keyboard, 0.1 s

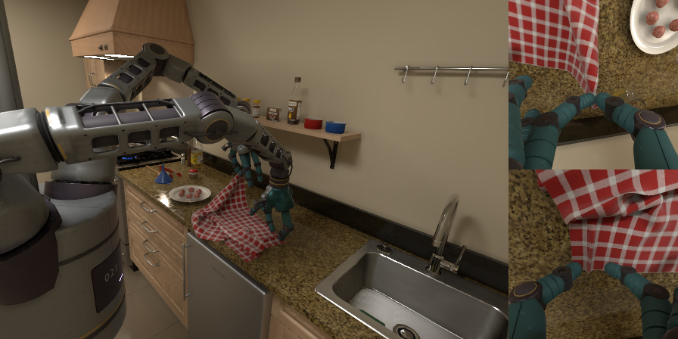R 144 627 1063, 6 99 9, -52 -5 85, 43, tips 0 -37 232, 37 164 207, 0 35 234, -37 164 206. L -49 460 1397, 0 97 25, -70 -18 70, 0, tips 0 18 231, 37 -125 232, 0 -8 234, -37 -124 232. Camera 669, 2 31 95, 100 -7 0

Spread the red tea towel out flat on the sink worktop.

R> f4
